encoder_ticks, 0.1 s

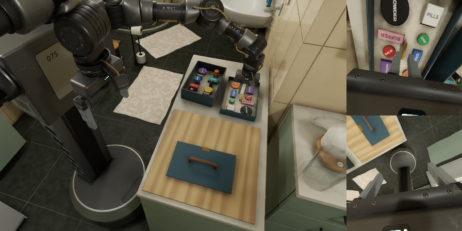R joints 131 19 -85 121 -84 43 -165, 371 -109 460, 0 0 -100, 0 -100 0, 110. L joints 88 41 -131 48 -56 26 -152, 584 558 65, 0 0 -100, -98 -22 0, 17. Torso joints 772. Camera 692 -347 868, -32 56 -77, 86 51 0
3542,2268,1080,3422,1092,2535,175,110,3054,2519,558,2592,1416,2341,316,17,772

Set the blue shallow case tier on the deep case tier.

3542,2268,1080,3422,1092,2535,175,110,3039,2512,555,2576,1428,2348,308,17,772
